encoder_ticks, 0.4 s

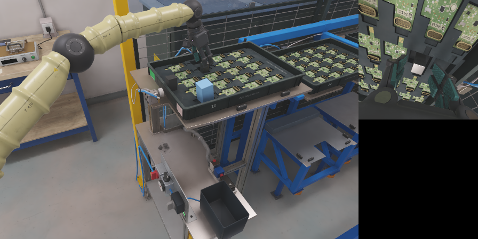R joints 117 7 -50 36 36 -73 12, 1008 -597 496, 22 -22 -95, 69 73 -1, 63. Torso joints 680. Camera -2 -836 1007, 72 25 -64, 33 -94 0
3376,2124,1484,2453,2458,1220,2181,63,680

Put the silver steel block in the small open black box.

3368,2122,1492,2467,2458,1242,2175,63,680
